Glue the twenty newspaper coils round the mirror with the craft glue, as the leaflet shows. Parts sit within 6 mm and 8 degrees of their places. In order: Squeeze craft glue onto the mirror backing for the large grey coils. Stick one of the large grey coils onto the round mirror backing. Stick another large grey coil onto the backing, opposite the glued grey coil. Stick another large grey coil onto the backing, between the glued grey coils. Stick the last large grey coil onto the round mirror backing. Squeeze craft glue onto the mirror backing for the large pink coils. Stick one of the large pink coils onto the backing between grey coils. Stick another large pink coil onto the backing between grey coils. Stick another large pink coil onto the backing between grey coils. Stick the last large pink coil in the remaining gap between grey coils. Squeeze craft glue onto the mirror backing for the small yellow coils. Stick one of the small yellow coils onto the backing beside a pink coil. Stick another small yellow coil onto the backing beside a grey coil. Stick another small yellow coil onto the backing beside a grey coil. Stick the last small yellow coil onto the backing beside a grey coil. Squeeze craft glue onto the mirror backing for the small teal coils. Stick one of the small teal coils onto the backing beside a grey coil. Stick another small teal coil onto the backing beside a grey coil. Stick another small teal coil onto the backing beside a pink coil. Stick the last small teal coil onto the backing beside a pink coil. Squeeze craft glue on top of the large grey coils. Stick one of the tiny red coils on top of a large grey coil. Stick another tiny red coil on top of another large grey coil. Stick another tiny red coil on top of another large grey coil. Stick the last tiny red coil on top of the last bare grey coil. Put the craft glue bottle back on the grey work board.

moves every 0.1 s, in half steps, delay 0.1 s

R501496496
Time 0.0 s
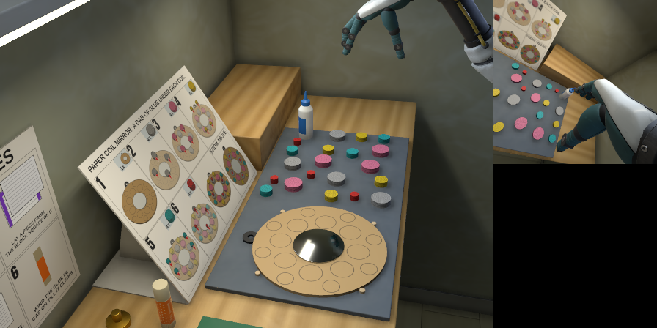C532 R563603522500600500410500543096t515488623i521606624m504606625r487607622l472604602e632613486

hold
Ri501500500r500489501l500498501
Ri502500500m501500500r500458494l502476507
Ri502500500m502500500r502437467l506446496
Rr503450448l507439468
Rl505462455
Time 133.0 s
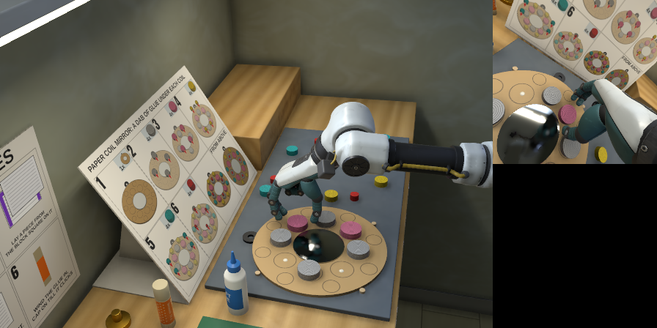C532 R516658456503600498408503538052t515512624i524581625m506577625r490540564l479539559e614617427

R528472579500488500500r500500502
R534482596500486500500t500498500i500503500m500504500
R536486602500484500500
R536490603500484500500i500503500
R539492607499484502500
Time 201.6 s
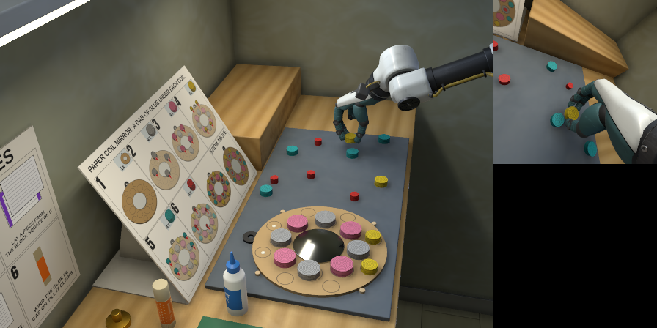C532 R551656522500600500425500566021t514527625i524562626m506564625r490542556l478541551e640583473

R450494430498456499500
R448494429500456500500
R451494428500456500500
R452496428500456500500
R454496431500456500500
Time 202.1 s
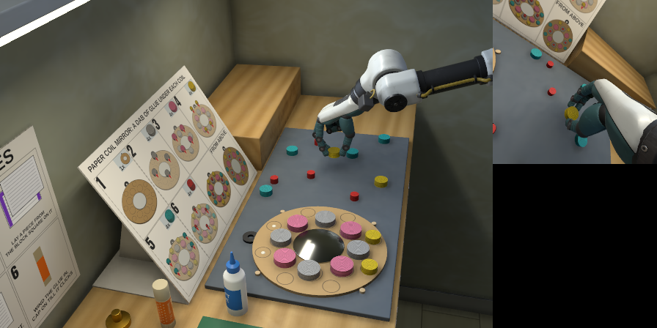C532 R540655507500600500408500538021t514527625i524562626m506564625r490542556l478541551e636588470

R454498431500456500500
R452498428500456500500
R451498426498456499500
R451498426498456499500
R451498426500456500500
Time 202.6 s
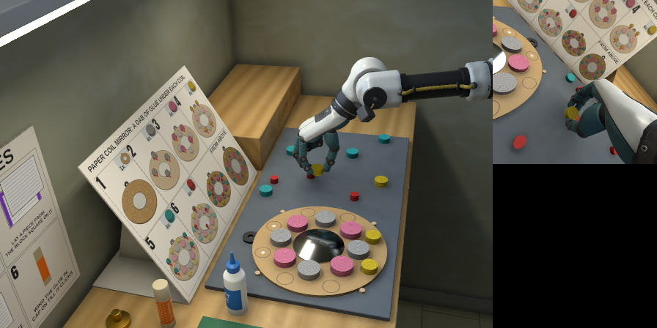C532 R527655488500600500400500499021t514527625i524562626m506564625r490542556l478541551e625597462

R451498428500456500500
R450498430500456500500
R452498430500456500500
R454500431500456500500
R453502433500456500500
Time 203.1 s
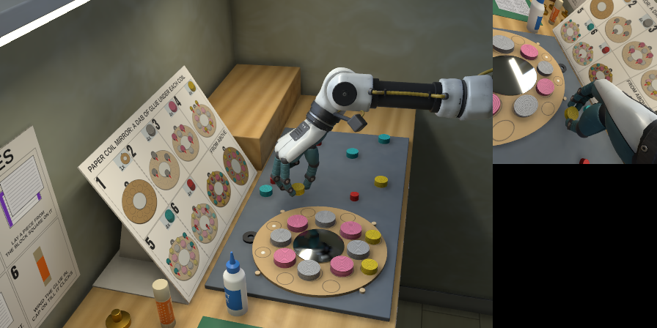C532 R516656473500600500406500466021t514527625i524562626m506564625r490542556l478541551e612602455

R452502435499460502500
R457502439500468500500
R468508449500480500500
R478518462
R488524476
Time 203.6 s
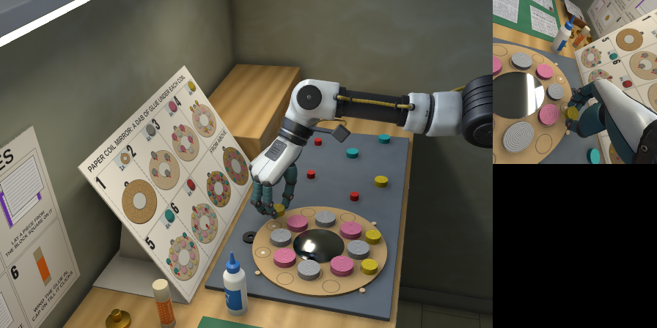C532 R505657458500600500420500440021t514527625i524562626m506564625r490542556l478541551e596604444

R495522490
R501514498
R502506501
hold
hold
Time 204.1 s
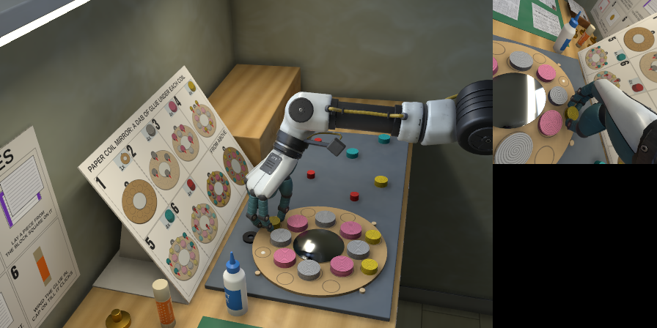C532 R504662456500600500421500439021t514527625i524562626m506564625r490542556l478541551e593604441

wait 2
Rt500507499i499496499m500497499
Rt499500500i500499500m500499500
Rt500498500i500502500m500502500
Rt500496500i500504500m500505500
Rt500494500i500510500m500507500r500499502l500499502
Rt501494500i499510500m500505500r501497503l501497503
Ri499508499r500499506l500498505
Ri499505499r500500504l500499503
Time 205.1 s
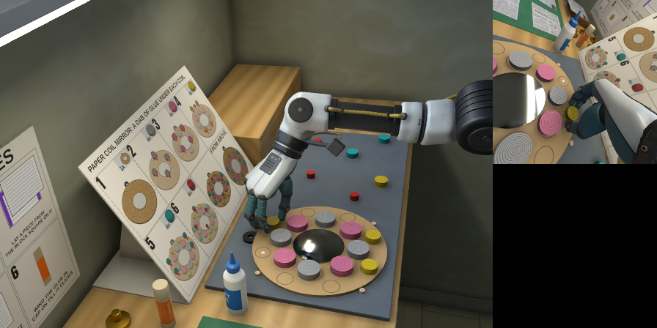C532 R503662456500600500421500439034t514523624i524571626m506571625r490540559l479539553e593604441

R503492497t501497500i500501500m501500500r500499503l500500502
R505480498i500498500r500500502l501500502
R510468502500504500500t501500500i500496500r500500502
R519466507500510500500t500502500i500497500r500500502l500500502
R531472514500520500500t500503500r500500502l500500502
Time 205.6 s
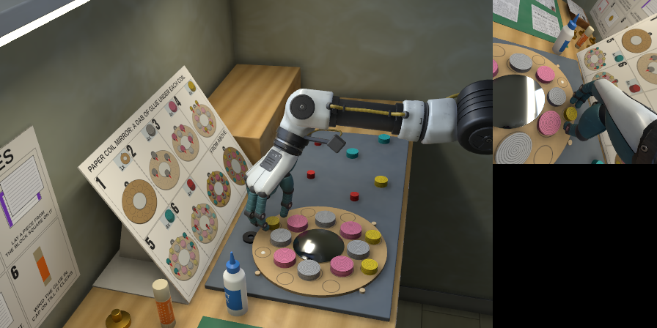C532 R504659456500600500420500441036t516520624i523571625m507571625r490540564l479539557e596605443

R540478518500532500500
R547484522500540500500t499497500i500504500m500504500
R547486522500544500500r500500501
R546490524500544500500
R546492524500544500500t500498500
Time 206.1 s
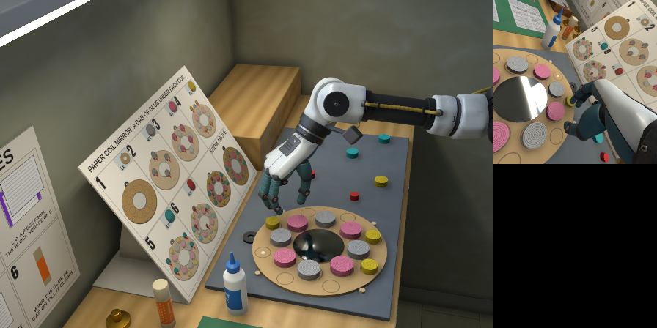C532 R513655461500600500407500463039t515520624i523574625m507574625r490540566l479539559e610607447

R546494524500544500500
R548494525500544500500
R548494525500544500500
R549494523500544500500
R547496522500544500500
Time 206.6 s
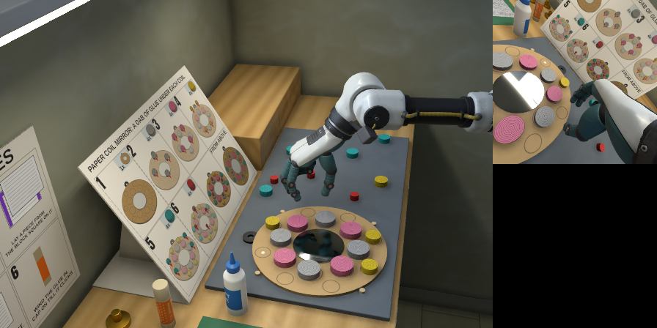C532 R526654468500600500400500503041t515518624i523575625m507575625r490540566l479539559e630605453

R547496522500544500500
R549498523500544500500
R550498526503542499500
R550500526501544498500
R548500525500544500500
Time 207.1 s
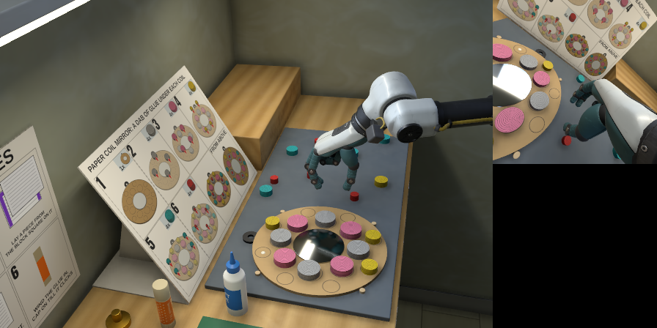C532 R538654474500600500408500538041t515518624i523575625m507575625r490540566l479539559e642602456

R547500522500544500500
R545502522500544500500
R545502523501544498500
R546504526501544498500
R546504526501542498500
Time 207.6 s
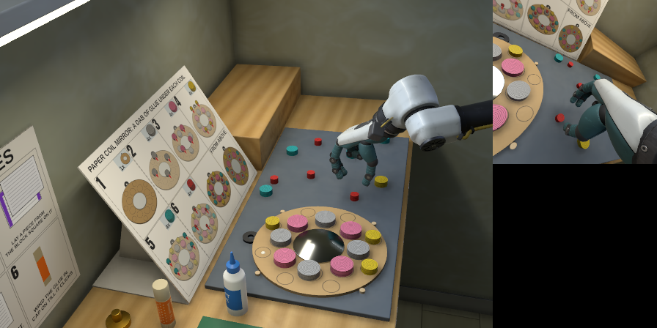C532 R549654480500600500428500569041t515518624i523575625m507575625r490540566l479539559e648599457

R546506524500544500500
R545506522500542500500
R543510521500540500500
R540516519501532498500
R532526517501520498500
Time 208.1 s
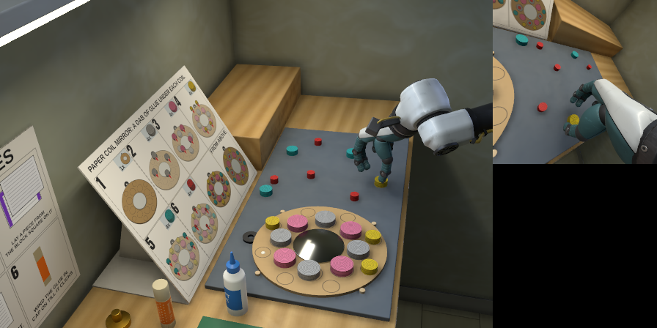C532 R559656486499600499454500589041t515518624i523575625m507575625r490540566l479539559e652596458

R520530510501510498500
R509528505
R500520500
hold
hold
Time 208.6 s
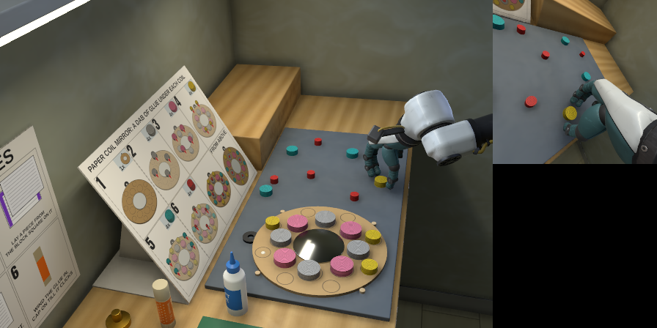C532 R564663489500600500463500593041t515518624i523575625m507575625r490540566l479539559e653599455

hold
Rt500505500i500496500m500495500
hold
Rt500505500i500496500m500495500
Rt500504500i500496500m500495500
Rt500504500i500496500m500495500
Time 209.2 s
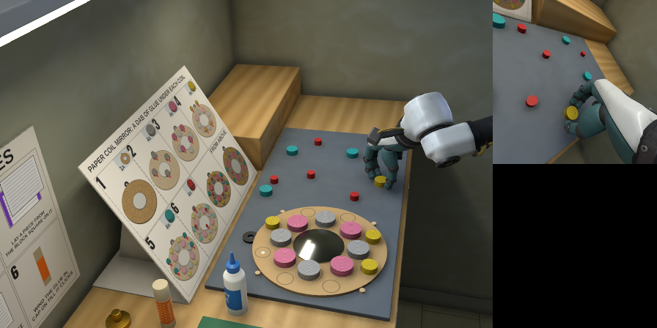C532 R564663489500600500462500593031t515524624i523570625m507569625r490540566l479539559e653599455

Rt500504500i500496500m500495500
Rt500504500i500496500m500495500
Rt500499500i500496500m499500500
Rt500499500i500496500
Rt500504499i500500499m500497499
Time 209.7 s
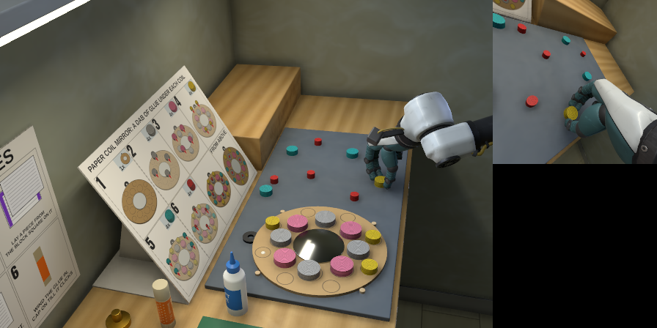C532 R564663489500600500462500593024t515526625i524565625m507565626r490540566l479539559e653599455

Rt501511498i500499500m500495499r500501498l500500499
Rt501510498r500500497l501500497
Ri499497499r500500497
Rm500495498r500500497l501500497
Rr500500497
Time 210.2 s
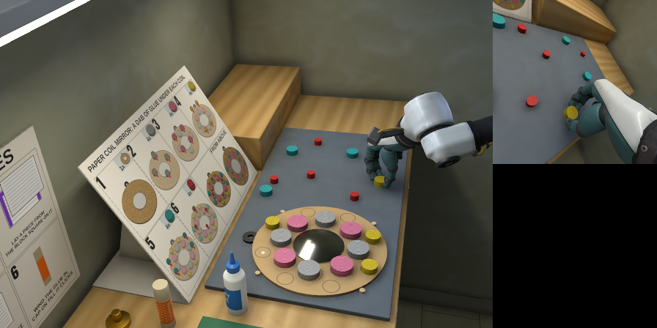C532 R564663489500600500462500593022t515528624i523565625m506564626r490540563l479539557e653599455

Rr500500497l500500498
Rt500508498r500500497l500500498
R498498499l500501498
R496498499r500501498l500501498
Rr500501498
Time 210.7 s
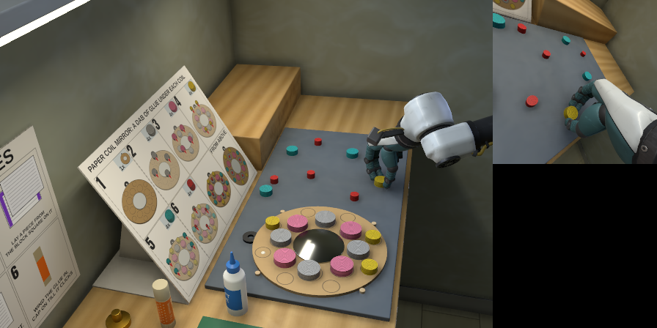C532 R564663489500600500462500593022t515528624i523565625m506564625r490540559l479540553e653599455

hold
Rr500501499l500501499
hold
R498496499
R501486498r499501499l500501499
R499474497
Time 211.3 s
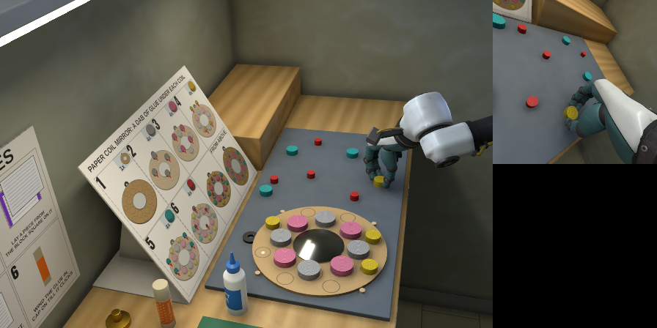C532 R564663489500600500462500593022t515528624i523565625m506564625r490541557l479541552e652599455

R489468489500496500500
R474468479500492500500
R456474464500480500500
R441482452500470500500
R431490446500460500500
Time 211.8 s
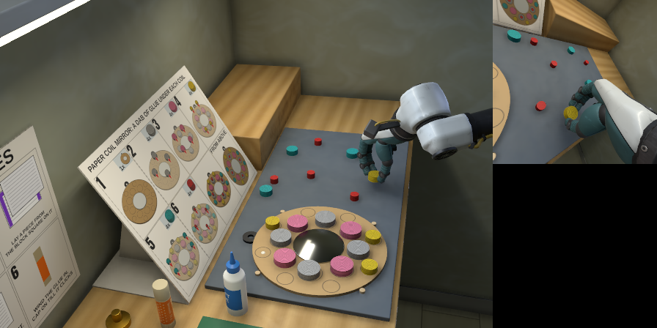C532 R559657484500600500454500589022t515528624i523565625m506564625r490542556l478542551e651599456

R426492442500458500500
R424494441500456500500
R426492442500456500500
R427492440500456500500
R427494440499456502500
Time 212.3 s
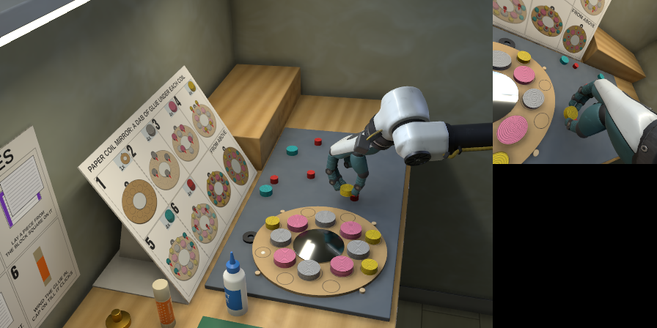C532 R539655469501600500424501565022t515528624i523565625m506564625r490542556l478542551e638612441

R427498440499456502500
R426500442499456502500
R426500442500456500500t500510498i500496500m500494498r500501499
R425500444500456500500i500496499
R423498443502456501500t500511497i500495499m500493497
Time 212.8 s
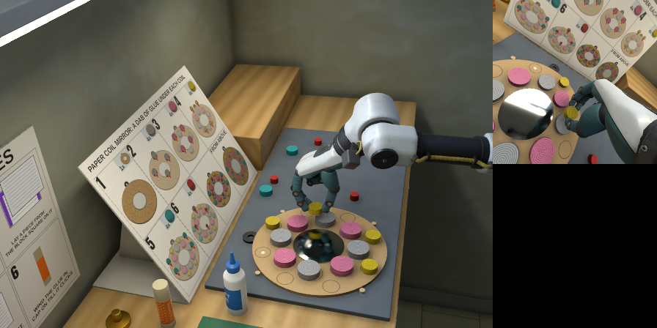C532 R523656457500600500407501536022t515528624i524565625m506564625r490543556l478542551e625616432

R423498443501456503500
R426498442499456502500
R428500442500458500500
R435504447500464500500
R445508453500472500500
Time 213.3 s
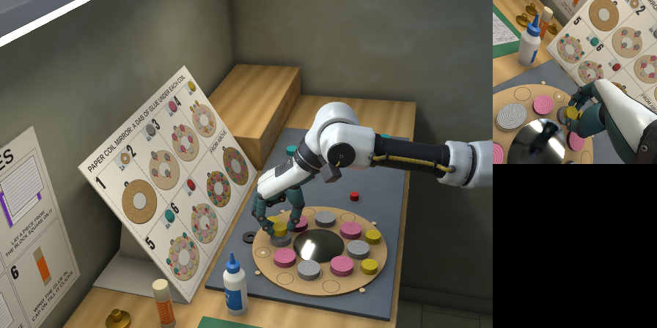C532 R503657442500600500400500498021t515528624i524565625m506563625r490543556l478542551e603615422

R462516466499484502500
R474522477
R490524488
R498518493
R503510499
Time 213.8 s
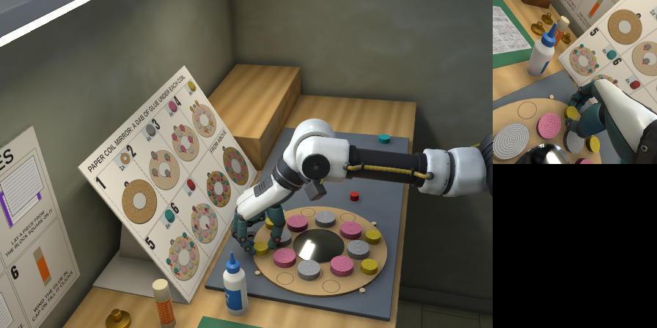C532 R497662437500600500400500491021t515528624i524564625m506563625r490543556l478542551e597614418

R503504499
R503504499
R503504499501500498500
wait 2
Rt501509498i499497499m500496498
Rt500503500i500499500m500499500
Rt500499500i500501500m500501500
Rt500497500i500503500m500503500
Rt500495500i500505500m500504500
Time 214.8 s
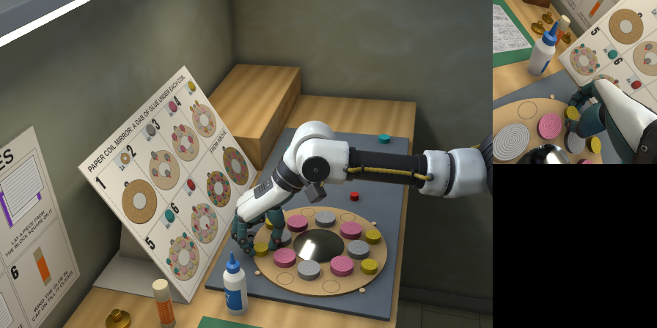C532 R497662437500600500400500491023t515527624i524565625m506564625r490543556l478542551e597614418

hold
Ri500502500m500502500
Rt500495500
R504500500t500494501
R505490498t500494501
R505476498t500494501
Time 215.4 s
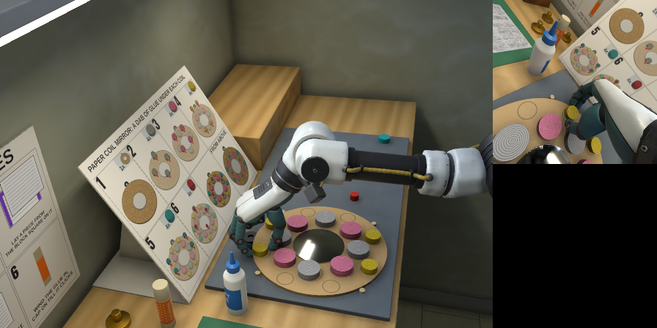C532 R497662437500600500400500491029t515525623i524569625m507568625r490543556l478542551e597614418

R503466499493500502500t500499500m500502500r500499501l500499501
R502460501484502502500t500502500i500501500r500499502
R501460498473502505500t500503500r500498506l500499504
R498460493464504505500t500496500i500508500m500507500r500499504l500499503
R496464488459504506500t500484500i500518500m500518500l501499506
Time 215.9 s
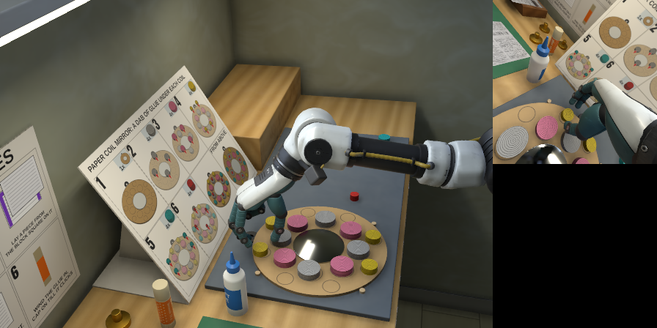C532 R497656437499600491400498492034t515522624i524570625m507570625r490541558l478541552e598613423

R495466485457506505500r500498503l501499504
R493472480457508505500m500510500r500498503l501499504
R491476477457510505500r500499503l500500502
R490484475457510505500
R490488475460510504500r500501501l500500501
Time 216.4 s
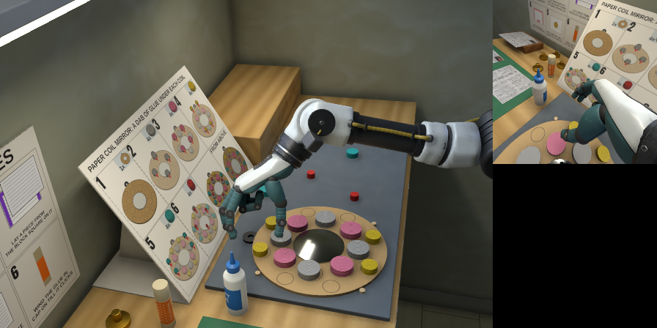C532 R495648431492589454400491500067t515506624i524588625m507587625r490539564l479539559e600611433

R489492472460510504500r500501501
R490494470458512503500r500501501
R492500471458512503500
R492504469459514501500r500500501
R492506469461514502500
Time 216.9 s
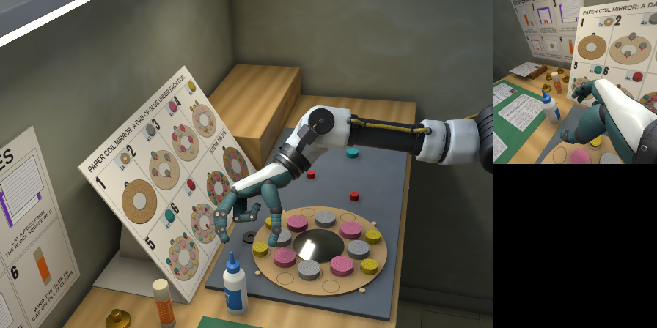C532 R492647424484568428401491513067t515506624i524588625m507588625r490540565l479539560e601611434

R492508469461516502500
R492512471461516502500
R492516469461516500500
R492516469466514500500
R494516472470512499500
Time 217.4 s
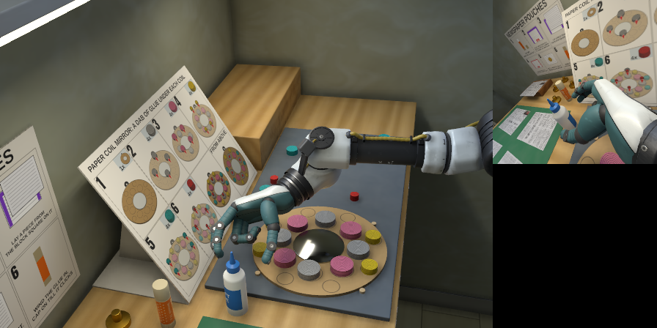C532 R489649417475543414404496526067t515506624i524588625m507588625r490540566l479539560e601612432

R491516469481508499500
R488516463
R490514464
R493510474
R498504484
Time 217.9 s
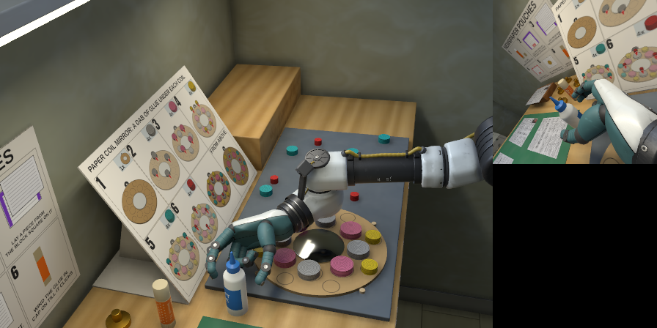C532 R486653408470531410405501532067t515506624i524588625m507588625r490540566l479539560e598612426

hold
hold
Rt500505500i500494500m500495500
hold
Rt500505500i500494500m500495500
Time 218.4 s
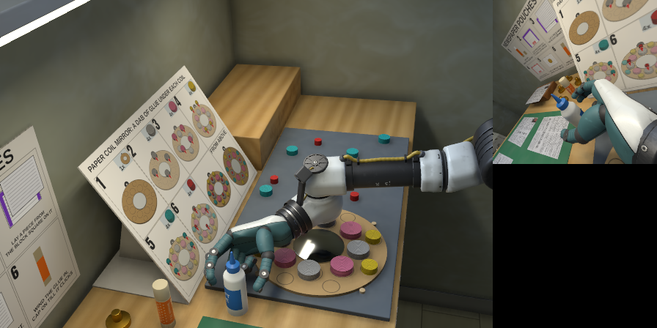C532 R486654407470531410405500532062t515508624i524585625m507585625r490540566l479539560e597612425

Rt500504500i500495500m500495500
Rt500504500i500495500m500495500
Rt500504500i500495500m500495500
Rt500504500i500495500m500495500
Rt500504500i500495500m500495500
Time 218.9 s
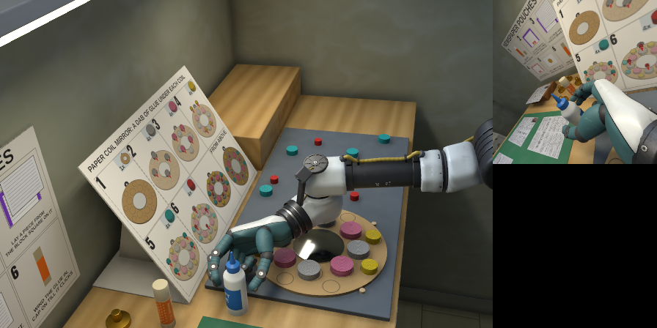C532 R486654407470531410405500532048t515514624i524577625m507577625r490540566l479539560e597612425

Rt500504500i500495500m500495500
Rt500504500i500495500m500495500
Rt500504500i500496500m500495500
Rt500504500i500496500m500495500
Rt500505500i500496500m500495500
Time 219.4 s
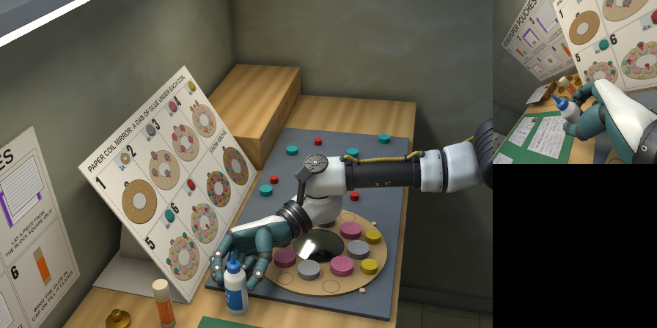C532 R486654407470531410405500532035t515520624i524569625m507570625r490540566l479539560e597612425

Rt499500500i500496500m499500500
Rt500502500i499500500m500499500
Rt500510498i499497499m500496498r500500499l500500499
Rt501518496i499494498m500492497r500500497l501500497
Rt501521494i499491497m499490496
Rt501520495r500500497l501501497
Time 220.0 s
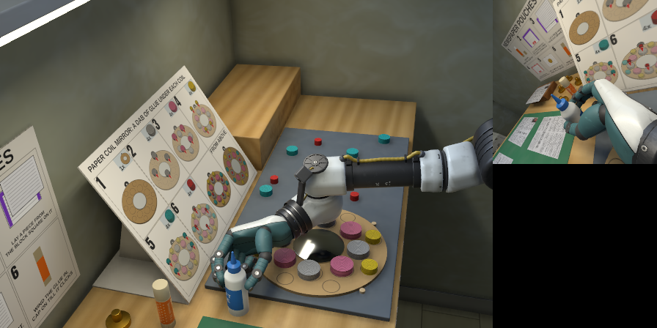C532 R486654407470531410405500532030t515522624i524567625m506568625r490540564l479539558e597612425

Ri499490498m500489497r500500497l501500497
Rl500500498
Rr500500497l500500498
hold
Rr500501497l500501498
